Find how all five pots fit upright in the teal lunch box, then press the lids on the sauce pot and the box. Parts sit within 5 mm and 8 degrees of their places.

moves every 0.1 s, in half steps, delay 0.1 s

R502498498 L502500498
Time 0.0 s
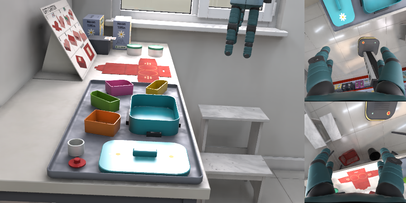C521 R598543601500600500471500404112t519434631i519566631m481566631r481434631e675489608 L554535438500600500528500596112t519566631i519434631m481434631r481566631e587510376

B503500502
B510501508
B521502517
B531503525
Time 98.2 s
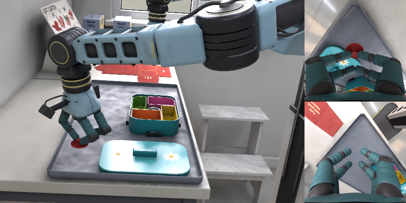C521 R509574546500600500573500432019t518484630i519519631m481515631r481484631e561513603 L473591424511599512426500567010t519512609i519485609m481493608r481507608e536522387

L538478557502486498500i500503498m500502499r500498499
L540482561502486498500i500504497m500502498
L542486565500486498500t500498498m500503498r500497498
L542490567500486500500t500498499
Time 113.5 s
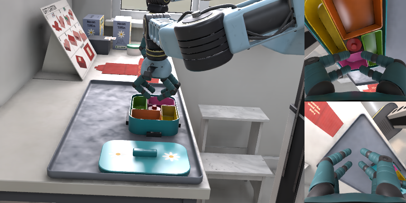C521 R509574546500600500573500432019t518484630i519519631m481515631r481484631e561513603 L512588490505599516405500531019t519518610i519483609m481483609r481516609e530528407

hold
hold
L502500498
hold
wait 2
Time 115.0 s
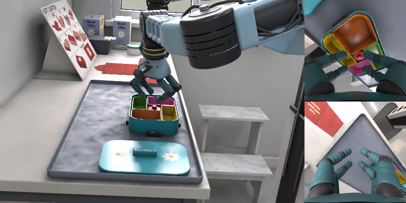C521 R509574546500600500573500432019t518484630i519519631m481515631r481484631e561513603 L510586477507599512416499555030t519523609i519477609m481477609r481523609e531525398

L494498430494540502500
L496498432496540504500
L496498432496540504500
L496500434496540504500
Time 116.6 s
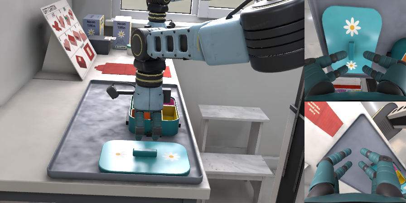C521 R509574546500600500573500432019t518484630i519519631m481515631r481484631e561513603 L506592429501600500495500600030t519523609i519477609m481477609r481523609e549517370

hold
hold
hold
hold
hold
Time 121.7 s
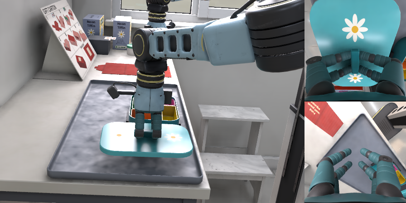C521 R509574546500600500573500432019t518484630i519519631m481515631r481484631e561512603 L506590428499600500495500600010t519513608i519486608m481487608r481513608e550516369

L502484504500496500500
L502490502
hold
hold
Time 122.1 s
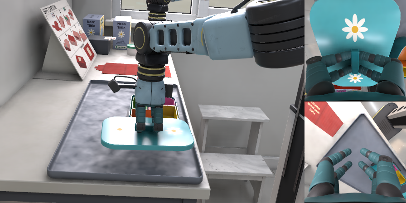C521 R509574546500600500573500432019t518484630i519519631m481515631r481484631e561512603 L506587429499600500493500600010t519513608i519486608m481487608r481513608e550515369

hold
L502500504500496500500
L504498512500490500500
L503498522500482500500
L505498530500476500500
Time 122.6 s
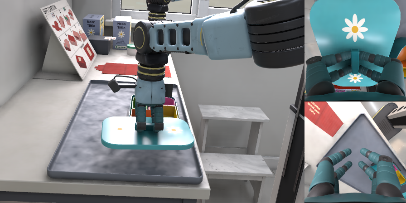C521 R509574546500600500573500432019t518484630i519519631m481515631r481484631e561512603 L506587430500600500490500600010t519513608i519486608m481487608r481513608e550515369

L507498538500470500500
L506496546500468500500
L506496548500466500500
L506496548500464500500
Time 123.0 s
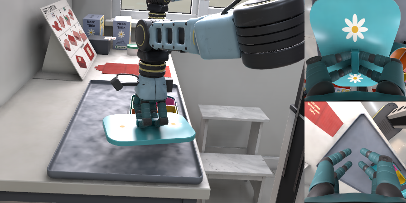C521 R509574546500600500573500432019t518484630i519519631m481515631r481484631e561512603 L507587436500600500474500596010t519513608i519486608m481487608r481513608e546517373

L506498546500462500500
L506498544502462500500
L508500544502464500500
L508500544500464500500
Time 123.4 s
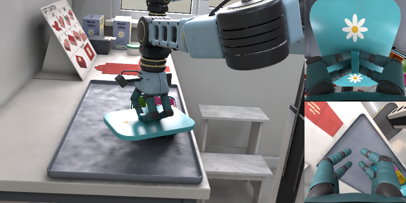C521 R509574546500600500573500432019t518484630i519519631m481515631r481484631e561512603 L507587445500600500452500588010t519513608i519486608m481487608r481513608e542519378

L506500544500464500500e475506533
L506500544500464500500
L506498544502464502500
L506498546502464500500
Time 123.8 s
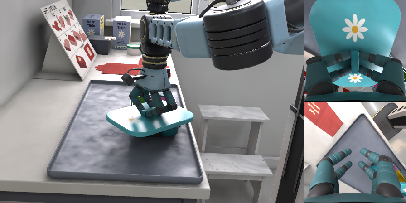C521 R509574546500600500573500432019t518484630i519519631m481515631r481484631e561513603 L508587453500600500434500575010t519513608i519486608m481487608r481513608e538521383

L504498544500464500500
L504498544500462500500t500493496r500489491
L506498544500462502500
L506498546502464502500
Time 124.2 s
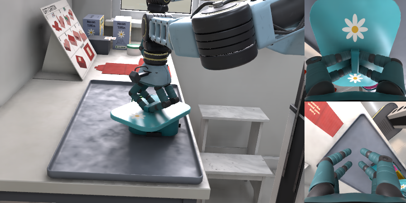C521 R509574546500600500573500432019t518484630i519519631m481515631r481484631e561513603 L509587461500600500419500558010t519513608i519486608m481487608r481513608e534523390

L506498546502464500500
L506498544500464500500
L507500542500464500500
L504500544500464500500
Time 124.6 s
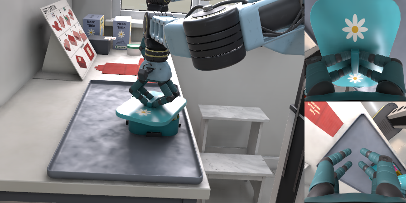C521 R509574546500600500573500432019t518484630i519519631m481515631r481484631e561513603 L509587470500600500408500538010t519513608i519486608m481487608r481513608e532525397

L504500546502464500500
L504500546502464502500
L505506542500466502500
L505510536500470500500
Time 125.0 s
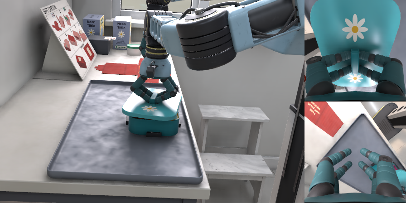C521 R509574546500600500573500432019t518484630i519519631m481515631r481484631e561513603 L510587478500600500401500517010t519513608i519486608m481487608r481513608e530527404

L503510526500476500500
L503506518502482500500
L502504508
hold
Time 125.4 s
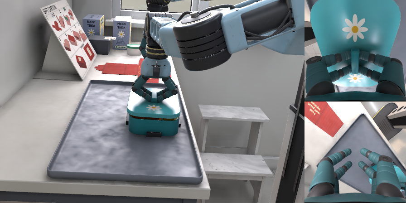C521 R509574546500600500573500432019t518484630i519519631m481515631r481484631e561513603 L510589484500600500400500500010t519513608i519486608m481487608r481513608e529529410

L502500500
hold
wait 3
L504500496498500500500
L504504494
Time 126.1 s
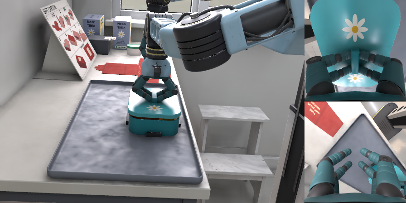C521 R509574546500600500573500432019t518484630i519519631m481515631r481484631e561513603 L510589484500600500400500499010t519513608i519486608m481487608r481513608e529529410

L504506494
L504508496
hold
L502502498
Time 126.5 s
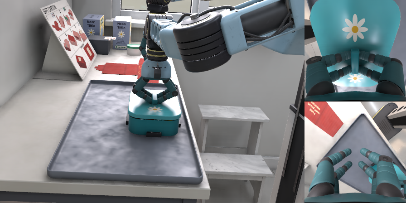C521 R509574546500600500573500432019t518484630i519519631m481515631r481484631e561513603 L510591484500600499400500499010t519513608i519486608m481487608r481513608e529530410

hold
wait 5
L502500498
L502502498500502502500
hold
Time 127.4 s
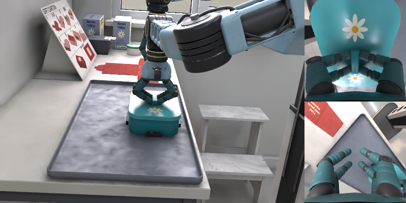C521 R509574546500600500573500432019t518484630i519519631m481515631r481484631e561513603 L510591484500600499400500499010t519513608i519486608m481487608r481513608e530530410

L502502498
L502504498500500500500
L500506498
hold
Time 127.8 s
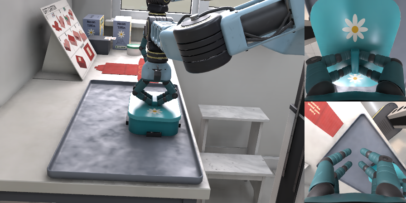C521 R509574546500600500573500432019t518484630i519519631m481515631r481484631e561513603 L510592484500600499400500500010t519513608i519486608m481487608r481513608e530530410

L502504500
L504504498
hold
L502502498
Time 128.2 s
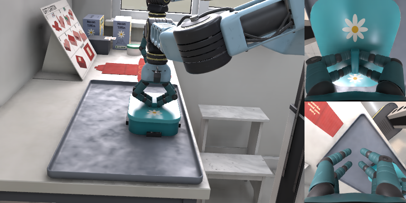C521 R509574546500600500573500432019t518484630i519519631m481515631r481484631e561513603 L510593484500600499400500499010t519513608i519486608m481487608r481513608e530530410

hold
L502500498
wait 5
L502500498
hold
L502502498
L502504498
L502506498
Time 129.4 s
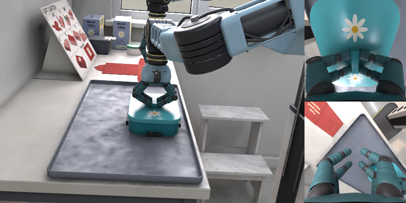C521 R509574546500600500573500432019t518484630i519519631m481515631r481484631e561513603 L510593484500600499400500499010t519513608i519486608m481487608r481513608e530531410

L502508498
L502510498t500494497i500512491r500489492
L502512498
L502514498
hold
L500516498
L500518498t500492495i500511493m500511493r500489493
hold
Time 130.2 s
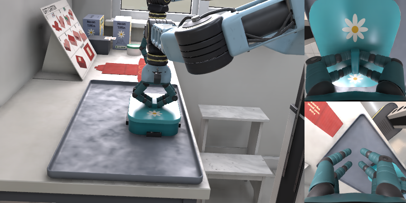C521 R510574546500600500573500432019t518484630i519519631m481515631r481484631e561513603 L510594484499600499400499500010t519513608i519487608m481487607r481513607e530531411

hold
L502518498
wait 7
L502516498
L502514498
L502512498
L502508498
L502506498
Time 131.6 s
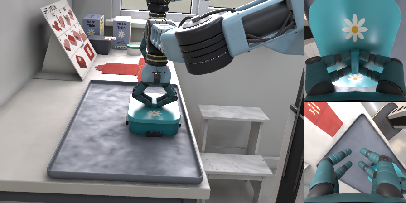C521 R510574546500600500573500432019t518484630i519519631m481515631r481484631e561513603 L510594484500600500400500500010t519512607i519486607m481487607r481513607e530531411

L502502498
L502500498
L502496498
L504494500
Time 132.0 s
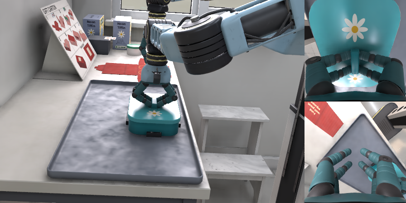C521 R509574546500600500573500432019t518484630i519519631m481515631r481484631e561513603 L510594484500600499400500500010t519512607i519486608m481487607r481513607e530531410

L504492500
L504490500
L502490498
L502492498
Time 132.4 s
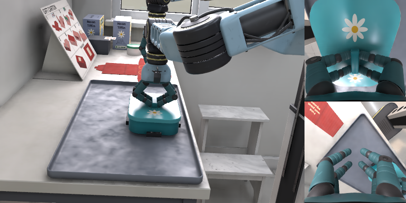C521 R509574546500600500573500432019t518484630i519519631m481515631r481484631e561513603 L510593484500600499400500499010t519512608i519486608m481487608r481513608e530531411

hold
L502496498
hold
Lt500493495i500512491m500512491
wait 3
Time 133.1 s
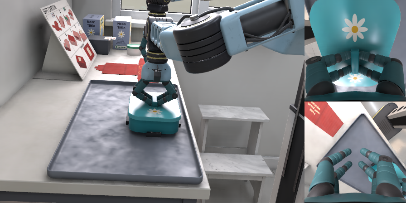C521 R509574546500600500573500432019t518484630i519519631m481515631r481484631e561513603 L510592484500600499400500499010t519512608i519486608m481487608r481513608e530530410

hold
L502498496
L502500496
L502502498
L502504498
L502504498
L502502498
L502502498
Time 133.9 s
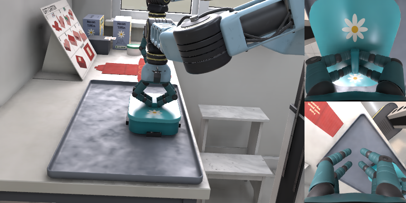C521 R509574546500600500573500432019t518484630i519519631m481515631r481484631e561513603 L510593484500600499400500499010t519512608i519486608m481487608r481513608e530531410

hold
L502502500
hold
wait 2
Lt500496498i500506496m500506496r500494497
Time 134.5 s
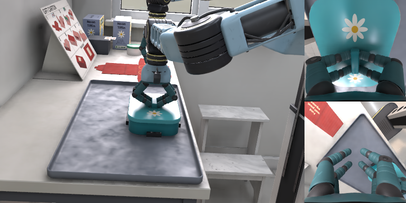C521 R509574546500600500573500432019t518484630i519519631m481515631r481484631e561513603 L510593484500600499400500500011t519513608i519486608m481486608r481513608e530531411

Lt500500501i500500501m500500501r500500501
Lt500502500i500498500m500498500r500502500
Lt500504500i500496500m500496500r500504500
Lt500509500i500491500m500491500r500509500
L502502498t500510500i500490500m500490500r500510500
Lt500510501i500490501m500490501r500510501
Lt500507501i500492501m500492501r500508501
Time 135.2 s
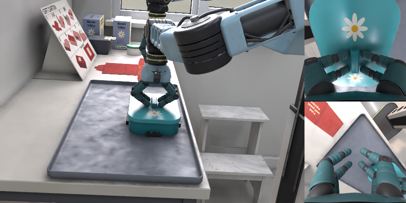C521 R509574546500600500573500432019t518484630i519519631m481515631r481484631e561513603 L510593484500600499400500500025t519520608i519479608m481480608r481520608e530531411

Lt500505501
Lr500504501
Lt500503501m500496501
Li500496501m500496502
Lr500504502
Lm500497502
L502500498t500502501i500496502r500503502
L502496496t500501501i500499501m500499501r500501501
L502488496t500498499i500503499m500503499r500497499
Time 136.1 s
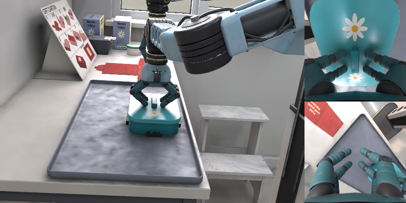C521 R509574546500600500573500432019t518484630i519519631m481515631r481484631e561513603 L510593484500600499400500499034t519525609i519475609m481475609r481525609e530531411

L502478498t500495498i500508497m500507497r500493497
L504470498t500492496i500512494m500511494r500488494
L504464498t500500501i500500501m500500501r500500501
L502464496i500496502
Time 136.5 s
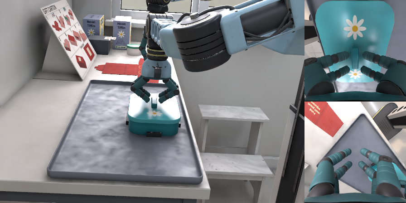C521 R509574546500600500573500432019t518484630i519519631m481515631r481484631e561513603 L510589484500600499400500499021t519520607i519483606m481482606r481518606e529529410

L502466498r500506503
L502472498
L502478498
L502484498m500499500
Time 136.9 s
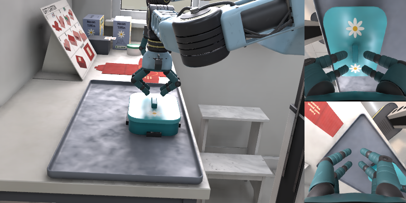C521 R509574546500600500573500432019t518484630i519519631m481515631r481484631e561513603 L510584484500600499400500499030t519523609i519477609m481478609r481523609e528527410

hold
hold
hold
Rt500492501i500505500m500509500r500492500 L502492490500504500500t500504502i500496502m500496502r500504502
Rt500480501i500517500m500521500r500480500 L505482482500508500500t500515512i500483515m500483515r500517515
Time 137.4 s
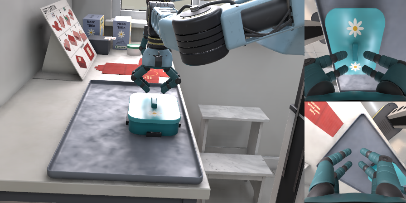C521 R509574546500600500573500432019t518484630i519519631m481515631r481484631e561513603 L510582484500600499400500499030t519523609i519477609m481477609r481523609e528526410

Rt500470501i500528500m500531500r500469500 L507468468502514500500t500524520i500475521m500475521r500525521
Rt500466501i500536500m500538500r500462500 L508460454502518500500t500537518i500462518m500462518r500538518
Rt500468500i500530500m500531500r500469500 L508456438500524500500t500526511i500473511m500473511r500527511
Ri500522499m500523499r500478499 L508460428500530500500
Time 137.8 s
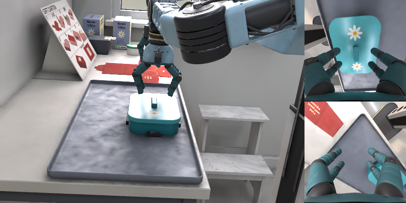C521 R509574546500600500573500432071t518456632i519542632m481542632r481458632e561513603 L511578479500600500400500507078t519548629i519454628m481454628r481546628e529524404

Rt500489499i500513499m500513499r500487499 L513466418500534498500t500507500i500491500m500491500r500509500
L515474414500534498500
L517478413498534498500m500497499
L515480412498536500500
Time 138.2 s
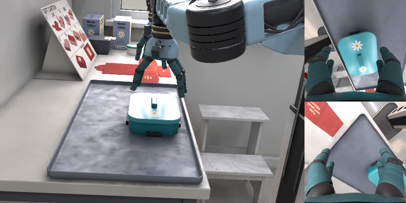C521 R509574546500600500573500432112t518434631i519565631m481565631r481435631e561513603 L513572466499600501403499526112t519566631i519435631m481435631r481565631e532520392

L515482412498536500500
L515484412498536500500
L515488412498534498500
L515492412498534498500
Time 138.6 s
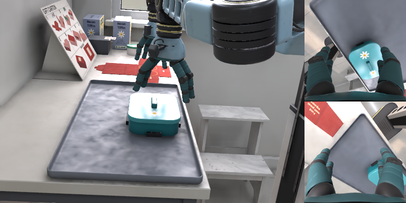C521 R509574546500600500573500432112t518434631i519566631m481566631r481434631e561513603 L515568451499600500411499546112t519567631i519434631m481434631r481566631e540517378

L515496418500532498500
L515498426500528500500
L512500442500522500500
L509500458498516500500
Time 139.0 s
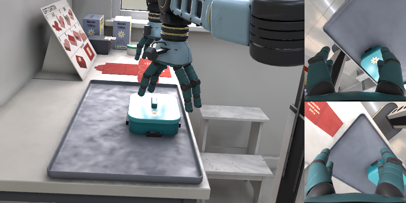C521 R509574546500600500573500432112t518434631i519566631m481566631r481434631e561513603 L518567437500600501422499563112t519567631i519434631m481434631r481566631e551514367

L507500476
hold
hold
hold
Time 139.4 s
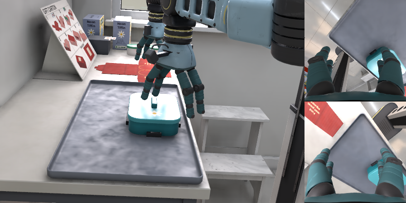C521 R509574546500600500573500432112t518434631i519566631m481566631r481434631e561513603 L519567431500600500427500568112t519567631i519434631m481434631r481566631e556513364

hold
hold
hold
hold
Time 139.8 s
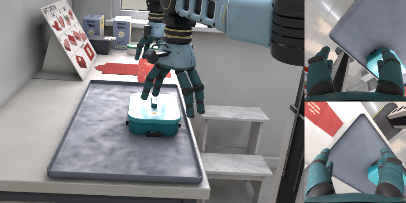C521 R509574546500600500573500432112t518434631i519566631m481566631r481434631e561513603 L519567431500600500427500568112t519567631i519434631m481434631r481566631e556513364

hold
hold
hold
hold
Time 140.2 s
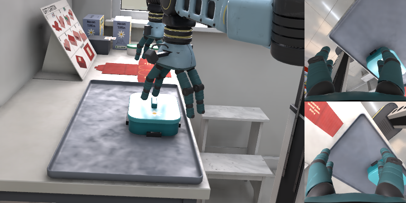C521 R509574546500600500573500432112t518434631i519566631m481566631r481434631e561513603 L519567431500600500427500568112t519567631i519434631m481434631r481566631e556513364

done
